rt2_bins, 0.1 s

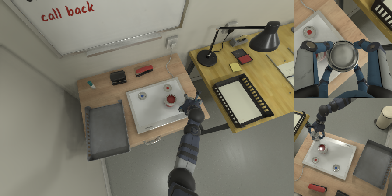R 416 -355 126, 42 -35 -84, -91 -16 -39, 71, tips 0 -44 145, 43 2 146, 1 43 146, -44 0 146. Camera 253 -18 901, 34 -11 -93, -32 -95 0

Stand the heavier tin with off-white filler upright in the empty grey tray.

0 128 128 131 128 128 128 160 128 128 128 128 128 128 128 128 128 128 128 128
